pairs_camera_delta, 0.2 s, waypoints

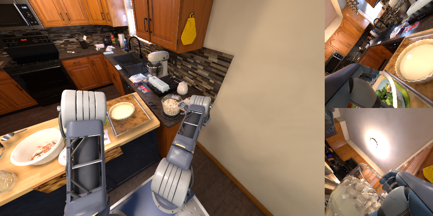R 149 12 931, -68 -1 73, -39 -84 -37, 65, tips 14 -4 104, 20 75 91, 4 72 93, -11 72 91. L -441 42 776, -9 54 84, 32 81 -49, 81, tips 13 10 103, 18 -89 104, 3 -89 105, -11 -90 102. Camera 1702, 0 -73 -69

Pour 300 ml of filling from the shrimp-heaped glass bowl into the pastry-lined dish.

R: position x=+1 y=+1 z=+0 rotation rx=+0.1 ry=-0.1 rz=+0.1 grip=-3 thumb thumb_x=-3 thumb_y=+2 thumb_z=+1 index index_x=+0 index_y=-1 index_z=+0 middle middle_x=+0 middle_y=-1 middle_z=+0 ring ring_x=+0 ring_y=-2 ring_z=+0 | L: position x=+0 y=+0 z=+0
